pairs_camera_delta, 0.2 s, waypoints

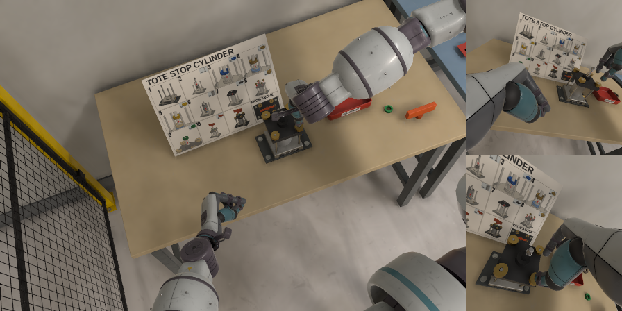R 193 -131 1352, 13 45 88, -12 -88 46, 24, tips 21 27 153, 23 89 154, 9 54 93. L 20 136 1289, 71 -13 69, 55 71 -43, 0, tips 12 -56 151, 27 -55 152, 9 -54 92. Base. Camera 1350, -12 -45 -89

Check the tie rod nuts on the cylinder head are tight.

R: position x=-3 y=-7 z=+4 rotation rx=-1.3 ry=-4.4 rz=-7.7 grip=+1 thumb thumb_x=+0 thumb_y=+0 thumb_z=+0 index index_x=+0 index_y=+0 index_z=+0 middle middle_x=+0 middle_y=+0 middle_z=+0 | L: position x=+0 y=+0 z=+0 thumb thumb_x=+9 thumb_y=+5 thumb_z=+3 index index_x=-2 index_y=-10 index_z=+3 middle middle_x=+0 middle_y=+0 middle_z=+0 | base forward=+0 left=+0 turn_left=+0.0
